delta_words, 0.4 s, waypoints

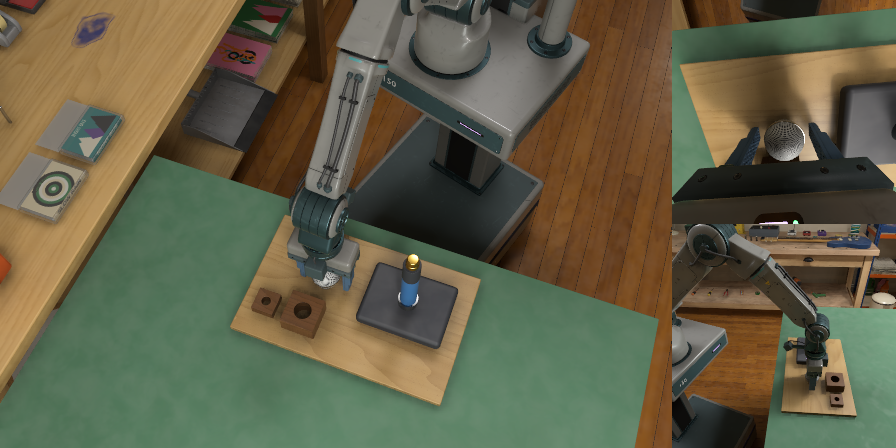R -54 1140 538, 0 100 0, 93 0 -36, 69. Camera 1172, -3 87 49, 100 3 0

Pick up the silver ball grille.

R right 0 tipaway 0 close 4
